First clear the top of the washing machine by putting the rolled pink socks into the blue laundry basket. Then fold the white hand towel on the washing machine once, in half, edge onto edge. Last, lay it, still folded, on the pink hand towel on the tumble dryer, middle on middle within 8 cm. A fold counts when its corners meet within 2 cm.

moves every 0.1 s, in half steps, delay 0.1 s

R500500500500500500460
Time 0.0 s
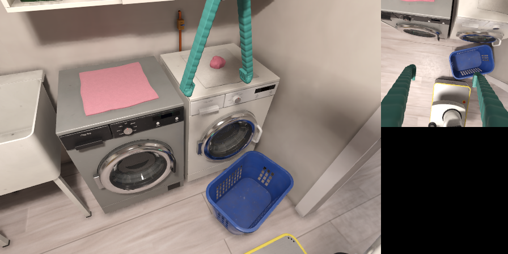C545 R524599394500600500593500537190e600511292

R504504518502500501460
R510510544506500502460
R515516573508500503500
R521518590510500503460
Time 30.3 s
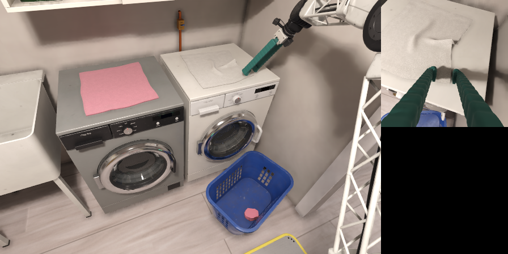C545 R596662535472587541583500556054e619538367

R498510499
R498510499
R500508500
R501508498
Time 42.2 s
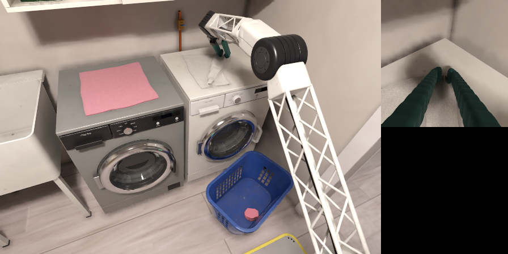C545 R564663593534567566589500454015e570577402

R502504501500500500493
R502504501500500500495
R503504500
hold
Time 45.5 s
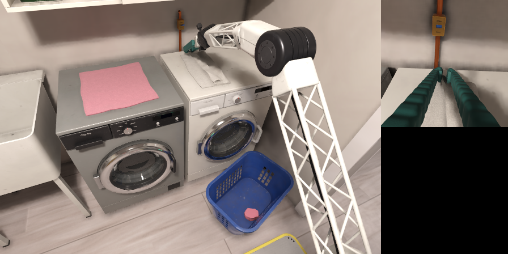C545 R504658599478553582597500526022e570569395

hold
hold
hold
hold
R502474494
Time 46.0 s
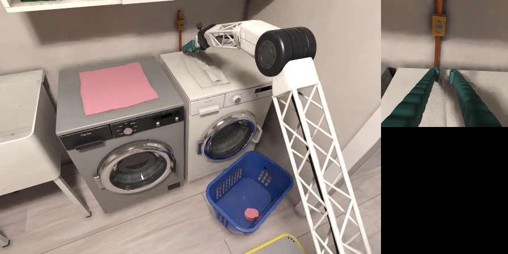C545 R504658599478553582597500526034e570569395

R505448486498500499518
R513432465496500499500
R522442447491500498500
R533454425488498496500
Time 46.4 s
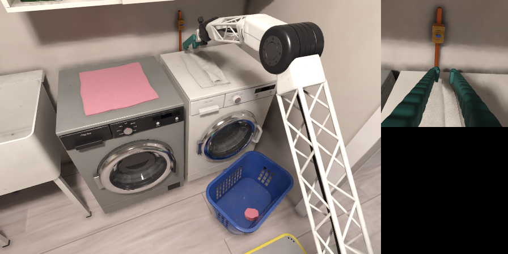C545 R508645590478555580597500526042e572561389

R535478412482496494500
R538490404478496493500
R540496402476496492500
R542498402476496492500
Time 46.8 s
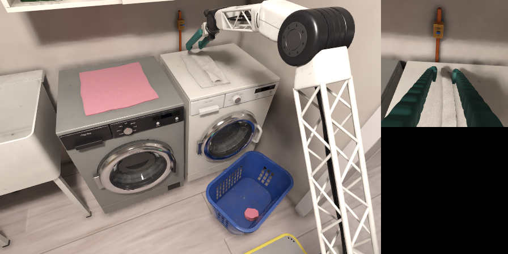C545 R515643570479566572596499529052e578549376

R541498404478496493500
R541496404478496493500
R542498402476496492500
R542496402474496491500
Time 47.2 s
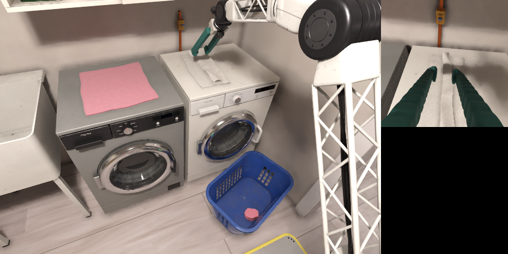C545 R523643552479574564595499532052e584540365

R541496404476494492500
R536498410478496493500
R534498420479496495500
R527500436482498494500
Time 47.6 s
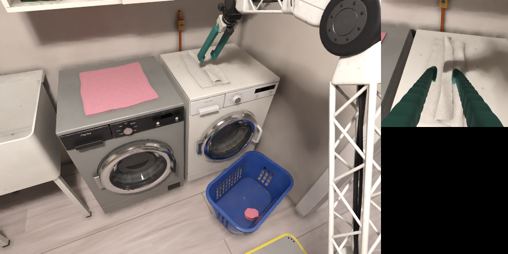C545 R531642533480583553594500535052e589534357

R524496451485498494500
R513500472
R506502492494500498500
hold
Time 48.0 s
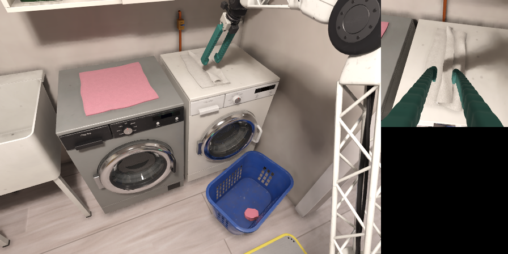C545 R534642527482586548593500536052e590533355

hold
hold
R521524495500496500477
R542546491500494500500
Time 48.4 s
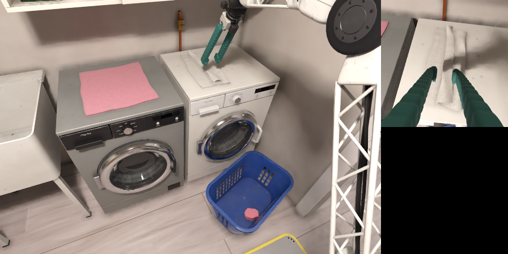C545 R537645526482587547593500537052e590533355

R547556490499494502500
R540552490500494500500
R528550493498496499500
R514544495
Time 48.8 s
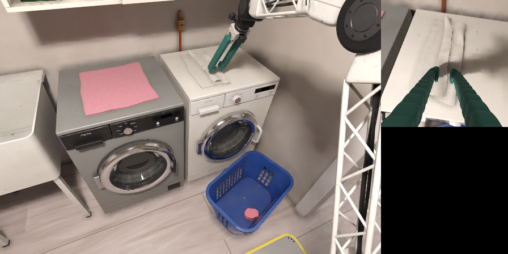C545 R544656525479586546591500541029e595532355

R506542499
R503534500
R500520500
hold
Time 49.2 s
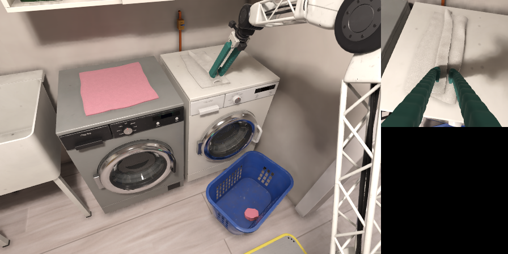C545 R544662525479587546591500540029e594533357

hold
R500502500500500500494
R500502500
hold
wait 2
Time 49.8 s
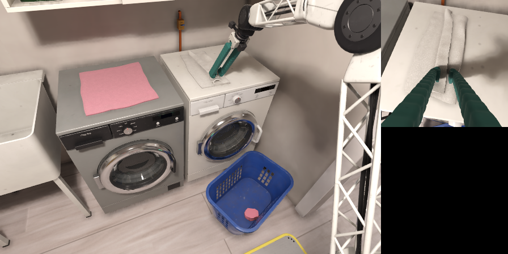C545 R544662525479587546592500540026e594533357

hold
R498500499500500500494
R496500499
R494502498501500498493
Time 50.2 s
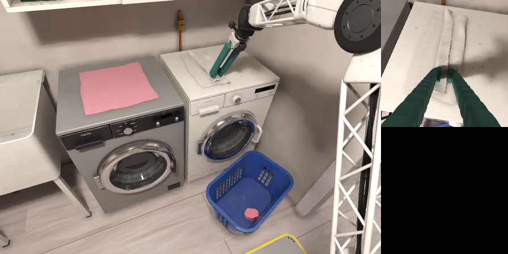C545 R544662524479587546592501540017e594533357

R494502498
R494500495500500500494
R492502497500500500494
R492502497
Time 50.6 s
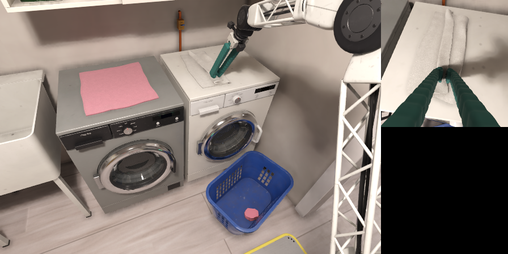C545 R543662524480586546592500540005e594533356

R492504497
hold
R494502498
R497502498
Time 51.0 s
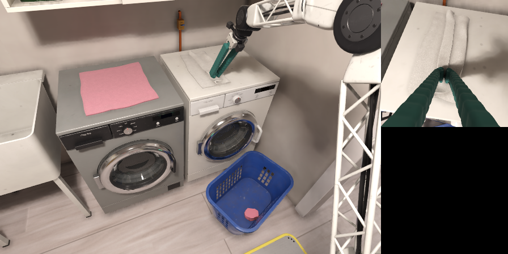C545 R542662524480586546592499540003e593533356

hold
R498504499
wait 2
R489496494501500496500
R483488490503500492500
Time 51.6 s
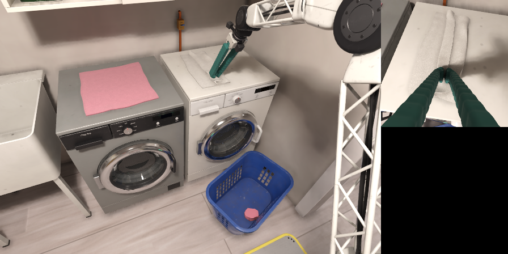C545 R542662523480586546592499540003e593532355

R477480488506500489500
R479478487505500486500
R476482485505500486500
R478488486505500486500
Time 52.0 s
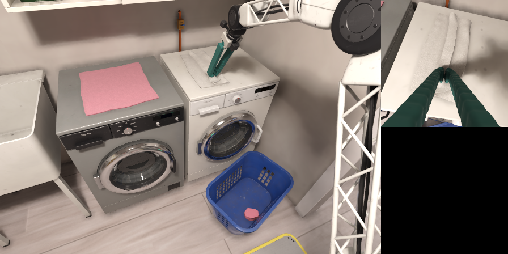C545 R536657520488586549591489540002e588531351

R478494489506500489500
R480498490506500489500
R481500489506500489500
R479502487504500491500
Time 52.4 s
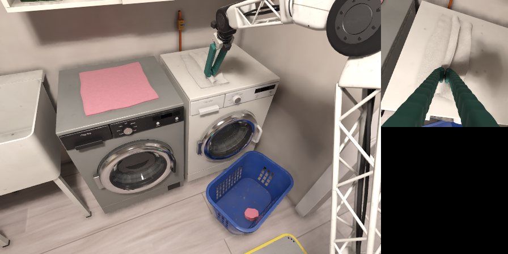C545 R533657518494585553590481540002e584530348

R479502487504500491495
R481502489503500490500
R479502487504500488500
R481504489506500489500
